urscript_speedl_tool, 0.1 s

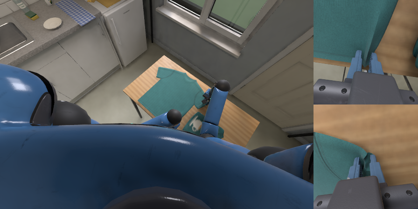R 362 765 320, 0 100 0, 73 0 -69, 20. L 87 765 148, 0 100 1, 73 0 -68, 19. Base. Camera 1620, 0 93 37, 100 0 0

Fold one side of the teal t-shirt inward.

speedl(in_tool([-0.002, -0.016, -0.005, -0.02, 0.02, 0.00]), a=5) # right
rq_move(207) # right
speedl(in_tool([0.001, -0.010, 0.000, -0.02, -0.02, 0.00]), a=5) # left
rq_move(214) # left
set_base([0.000, 0.000, 0.00])
